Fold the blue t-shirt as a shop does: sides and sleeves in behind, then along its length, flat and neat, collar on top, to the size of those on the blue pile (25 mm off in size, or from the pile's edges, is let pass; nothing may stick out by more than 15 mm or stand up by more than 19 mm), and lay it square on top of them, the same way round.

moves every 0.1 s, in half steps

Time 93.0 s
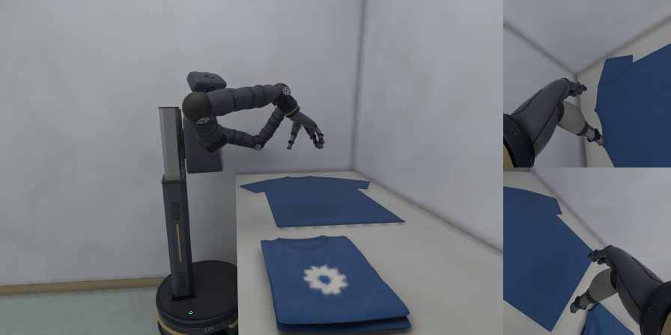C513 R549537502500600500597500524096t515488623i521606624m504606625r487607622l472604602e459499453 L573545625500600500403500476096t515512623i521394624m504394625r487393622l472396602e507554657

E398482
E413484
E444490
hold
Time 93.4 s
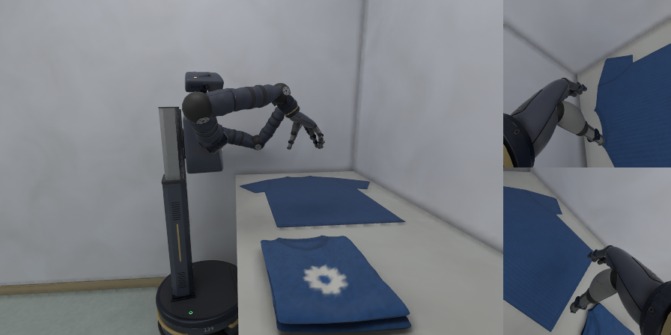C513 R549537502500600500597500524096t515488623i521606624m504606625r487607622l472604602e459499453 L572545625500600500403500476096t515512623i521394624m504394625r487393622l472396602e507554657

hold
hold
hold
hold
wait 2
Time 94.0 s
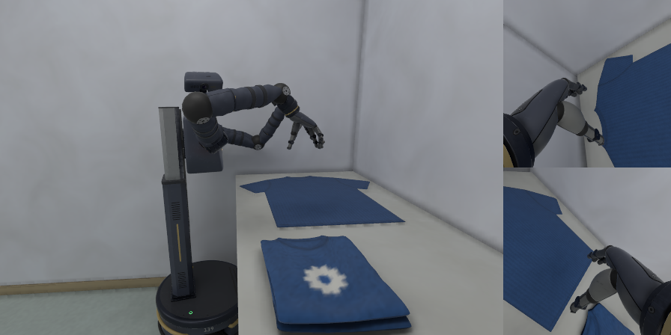C513 R549537502500600500597500524096t515488623i521606624m504606625r487607622l472604602e459499453 L572545625500600500403500476096t515512623i521394624m504394625r487393622l472396602e507554657

B495500500
B485500500
B474500500
B464500500
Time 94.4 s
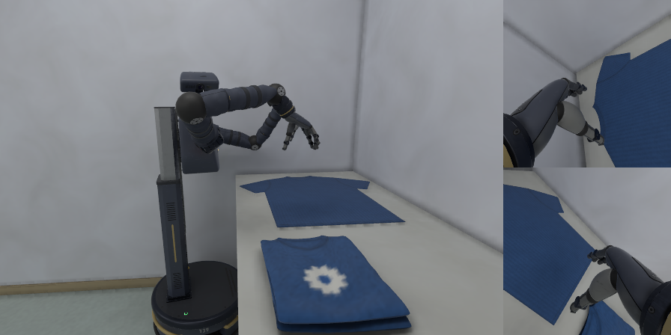C513 R544537501500600500597501524096t515488623i521606624m504606625r487607622l472604602e453499451 L568546624499600500403499476096t515512623i521394624m504394625r487393622l472396602e502554655

B455500500
B447500499
B441500499
B436500500
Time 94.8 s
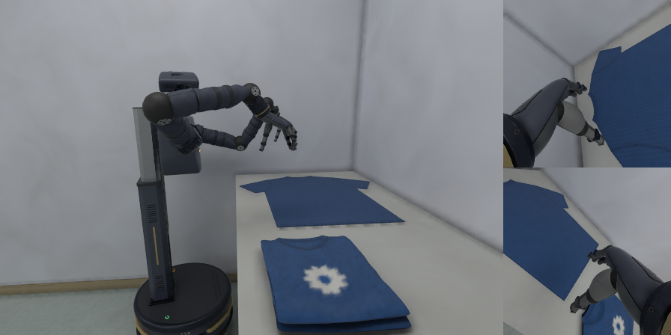C513 R519537495500600500597500524096t515488623i521606624m504606625r487607622l472604602e432499446 L542545617500600500403500476096t515512623i521394624m504394625r487393622l472396602e481554650

B433500500
B432500499
B433500499
B435500500
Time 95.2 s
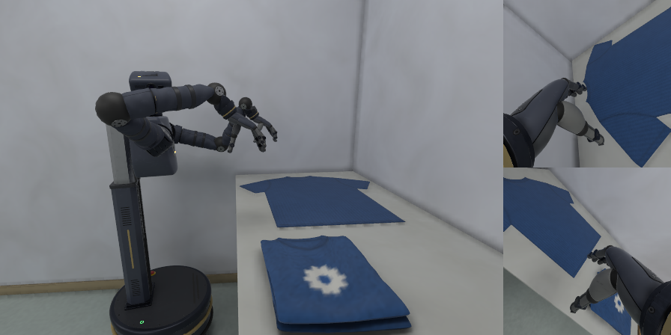C513 R490537487500600500597500524096t515488623i521606624m504606625r487607622l472604602e403499439 L514545610500600500403500476096t515512623i521394624m504394625r487393622l472396602e452554643

B439500500
B445500500
B452500500
B461500500
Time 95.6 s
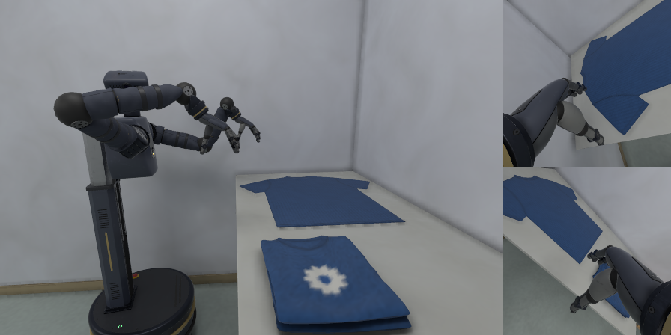C513 R467537482500600500597500524096t515488623i521606624m504606625r487607622l472604602e380499433 L491545605500600500403500476096t515512623i521394624m504394625r487393622l472396602e429554637

B471500499
B481500499
hold
B499500497
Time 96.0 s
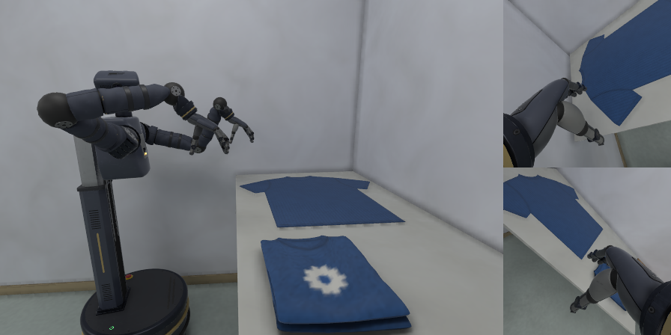C513 R461537480500600500597500524096t515488623i521606624m504606625r487607622l472604602e371499431 L485545603500600500403500476096t515512623i521394624m504394625r487393622l472396602e420554635

B501500490
B502500481
B503500473
R497500497 L497498495 B503500465
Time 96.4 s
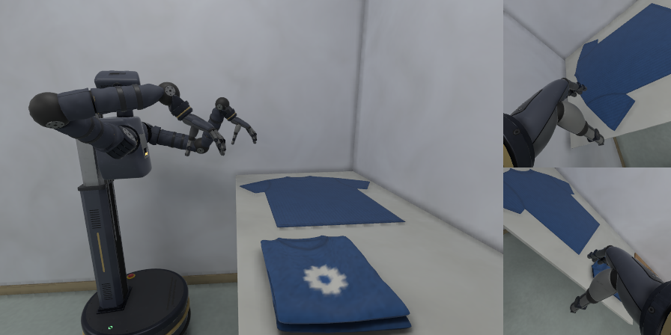C513 R457537473500600500598500518096t515488623i521606624m504606625r487607622l472604602e365499430 L489545594500600500402500482096t515512623i521394624m504394625r487393622l472396602e425554631

R499500498 B503500458
B504500451
B505500445
B505500439
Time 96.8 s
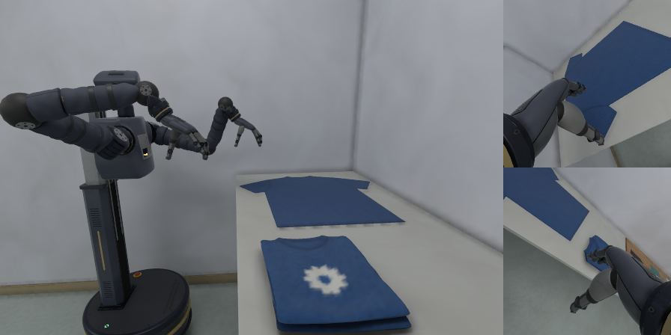C513 R446537458500600500600500505096t515488623i521606624m504606625r487607622l472604602e348499428 L494545574500600500400500495096t515512623i521394624m504394625r487393622l472396602e436554618

L500498498 B505500433
R498500498 B505500429
B506500425
B507500422
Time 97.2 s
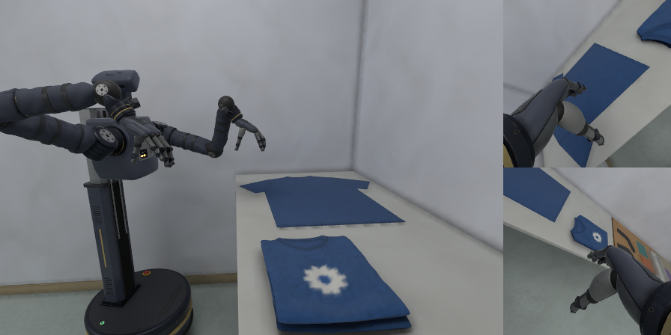C513 R422537436500600500598500481096t515488623i521606624m504606625r487607622l472604602e323499429 L496545537500600500402500519096t515512623i521394624m504394625r487393622l472396602e449554596

L500500500 B507500418
B507499416
B507499416
B507499416
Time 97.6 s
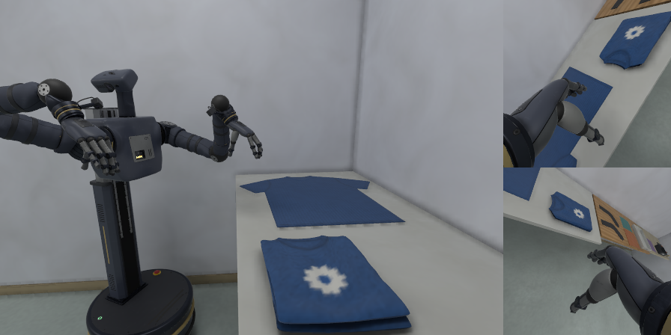C513 R392537419500600500590500457096t515488623i521606624m504606625r487607622l472604602e295499438 L489545499500600500410500543096t515512623i521394624m504394625r487393622l472396602e458554569

B506499417
B506499418
B507499421
B507499424
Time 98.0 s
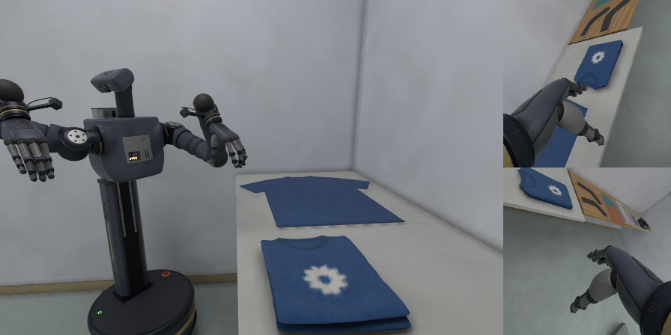C513 R364537412500600500579500439096t515488623i521606624m504606625r487607622l472604602e269499453 L475545469500600500421500561096t515512623i521394624m504394625r487393622l472396602e460554540

B506499427
B505499432
B505500437
B504500443
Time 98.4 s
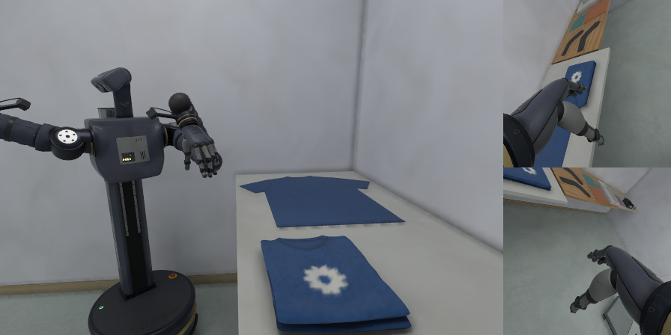C513 R333537410500600500563500422096t515488623i521606624m504606625r487607622l472604602e252499470 L454545441500600500437500578096t515512623i521394624m504394625r487393622l472396602e456554515

B504500449
L501500501 B504500456
R503500500 L503500503 B503500464
B502500471
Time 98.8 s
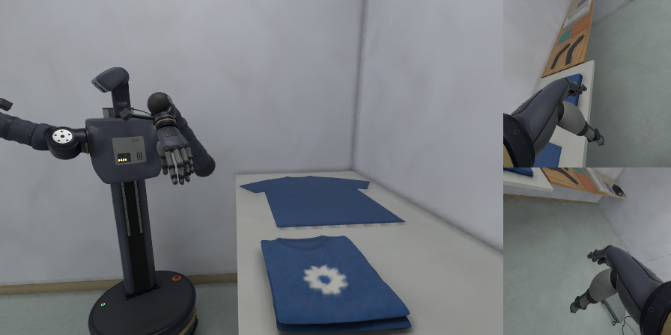C513 R316537412500600500553500415096t515488623i521606624m504606625r487607622l472604602e242499483 L440545428500600500447500585096t515512623i521394624m504394625r487393622l472396602e451554500

B502500479
R502498501 B501500486
R504500501 L503500502 B501500494
L503500502 B509500499
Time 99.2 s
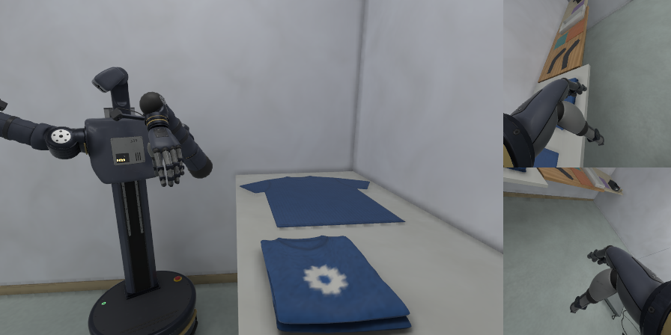C513 R312537413500600500550500413096t515488623i521606624m504606625r487607622l472604602e240499487 L436545424500600500450500587096t515512623i521394624m504394625r487393622l472396602e449554495

B524500501
B539500501
B548500501
R504504491 B549500501
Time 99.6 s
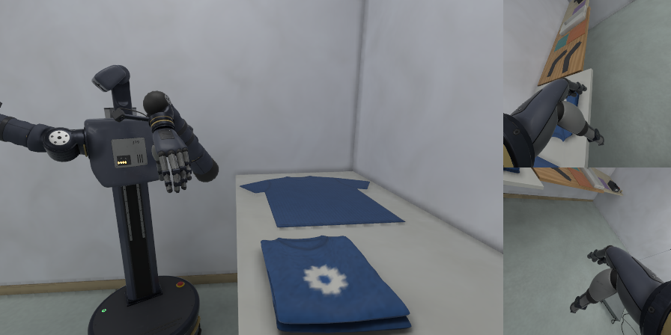C513 R321537398500600500550500413096t515488623i521606624m504606625r487607622l472604602e247499474 L446545409500600500450500587096t515512623i521394624m504394625r487393622l472396602e456554483

B542500501
B528500501
B512500501
B502500505
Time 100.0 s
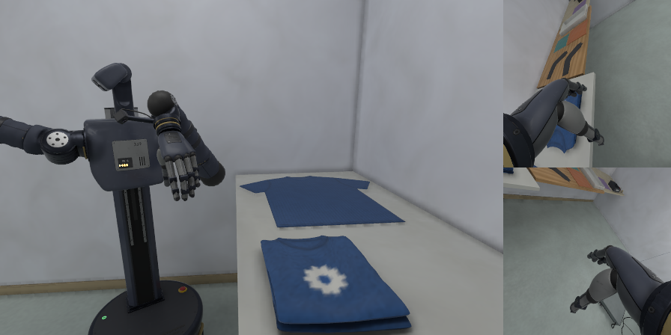C513 R326537389500600500550500414096t515488623i521606624m504606625r487607622l472604602e254499463 L451545400500600500450499586096t515512623i521394624m504394625r487393622l472396602e463554472

B500500512
B502500522
L505504496 B504500532
R508502496 B506500541
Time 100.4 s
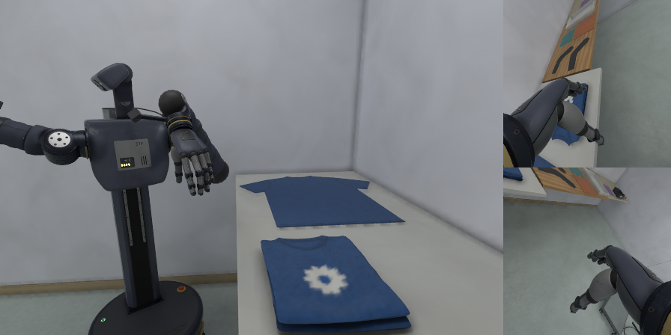C513 R337537386500600500557500418096t515488623i521606624m504606625r487607622l472604602e258499456 L461545407500600500443500582096t515512623i521394624m504394625r487393622l472396602e467554477

L504502501 B506500549
B507500556
R500498503 L502498504 B508500562
B509500567
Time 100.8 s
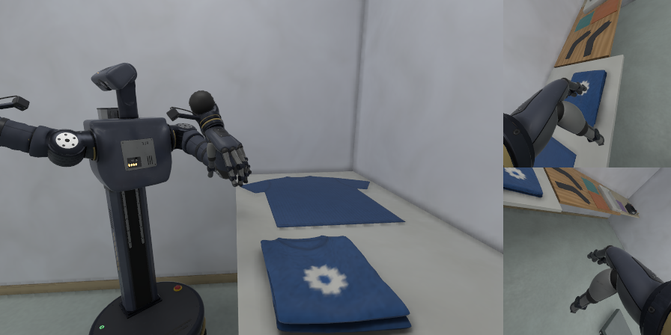C513 R364537381500600500570500428096t515488623i521606624m504606625r487607622l472604602e273499436 L482545422500600500430500571096t515512623i521394624m504394625r487393622l472396602e475554492

R504500499 B509501573
B509501577
B510501580
B511501581
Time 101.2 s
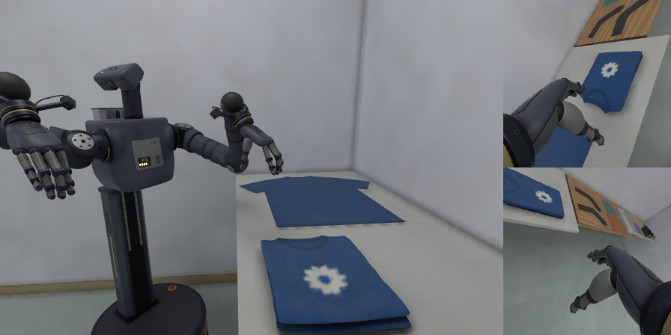C513 R401537381500600500585500447096t515488623i521606624m504606625r487607622l472604602e299499414 L506545449500600500415500553096t515512623i521394624m504394625r487393622l472396602e483554514

B511501582
B510501582
L499500503 B510501581
B510501579
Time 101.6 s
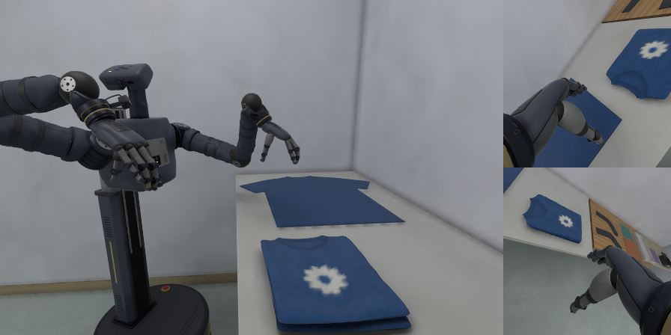C513 R439537390500600500595500469096t515488623i521606624m504606625r487607622l472604602e332499397 L524545482500600500405500531096t515512623i521394624m504394625r487393622l472396602e486554540

B510501576
L500500500 B509501571
B508501566
B508501560
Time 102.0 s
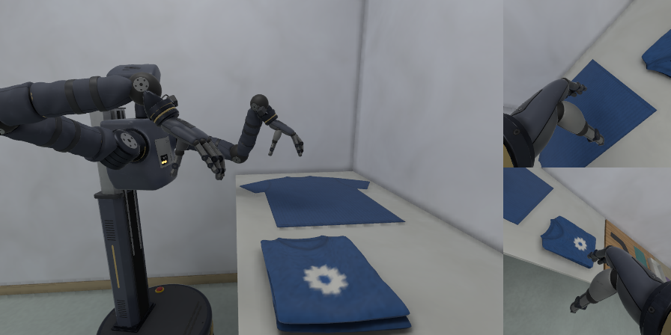C513 R469537405500600500599500489096t515488623i521606624m504606625r487607622l472604602e363499390 L533545513500600500401500511096t515512623i521394624m504394625r487393622l472396602e483555562

B507501553
R498500500 L500500498 B506500545
R498500498 B504500537
L498498498 B503500529
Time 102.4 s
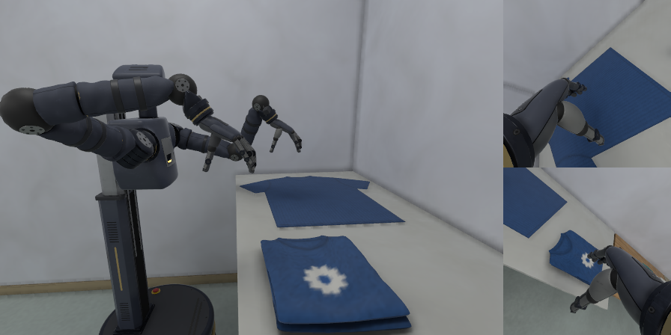C513 R485537417500600500600500502096t515488623i521606624m504606625r487607622l472604602e384499389 L535545532500600500400500498096t515512623i521394624m504394625r487393622l472396602e478555576

B503500521
L498498498 B502500512
R498500498
hold
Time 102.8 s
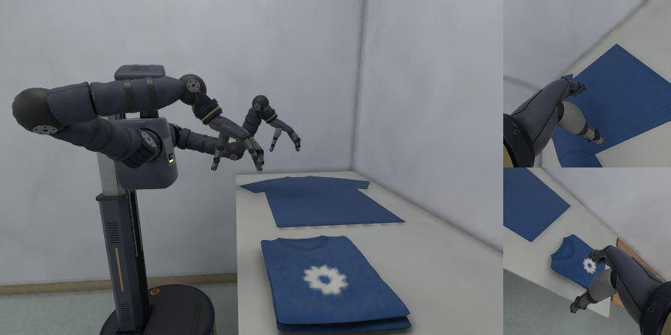C513 R488537420500600500600500505096t515488623i521606624m504606625r487607622l472604602e390499389 L535545537500600500400500495096t515512623i521394624m504394625r487393622l472396602e477554580

hold
hold
hold
hold
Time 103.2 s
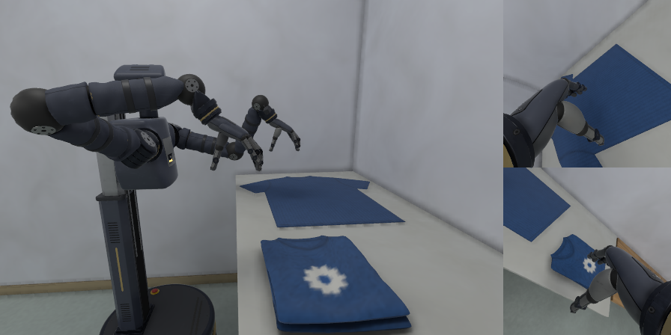C513 R488537420500600500600500505096t515488623i521606624m504606625r487607622l472604602e390499389 L535545537500600500400500495096t515512623i521394624m504394625r487393622l472396602e477554580

R500494500 L500494500
R498484500e500484500 L498484500e500484500
R498472500e500468500 L498470500e500470500
R500460500e500458500 L500460502e500460500
